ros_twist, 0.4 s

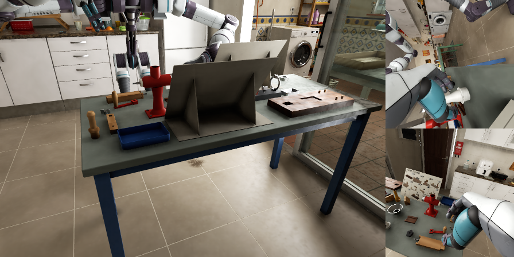R 566 -232 1127, 0 34 -94, 100 1 0, 46, tips 22 25 153, 34 91 155, 9 91 155. L 576 182 842, 73 -50 -46, 57 82 0, 50, tips 21 -23 153, 34 -93 155, 9 -93 154. Base. Camera 1776 -274 1230, -81 34 -47, 37 93 1

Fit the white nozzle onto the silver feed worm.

right_twist: {linear: {x: 0.000, y: 0.000, z: 0.000}, angular: {x: 0.00, y: 0.00, z: 0.00}}
right_gripper: {position: 0.046}
right_thumb: {thumb_x: 0.000, thumb_y: 0.000, thumb_z: 0.000}
right_index: {index_x: 0.000, index_y: 0.000, index_z: 0.000}
right_middle: {middle_x: 0.000, middle_y: 0.000, middle_z: 0.000}
left_twist: {linear: {x: 0.020, y: -0.014, z: -0.016}, angular: {x: 0.00, y: 0.00, z: 0.00}}
left_gripper: {position: 0.050}
left_thumb: {thumb_x: 0.000, thumb_y: 0.000, thumb_z: 0.000}
left_index: {index_x: 0.000, index_y: 0.000, index_z: 0.000}
left_middle: {middle_x: 0.000, middle_y: 0.000, middle_z: 0.000}
cmd_vel: {linear: {x: 0.000, y: 0.000}, angular: {z: 0.000}}
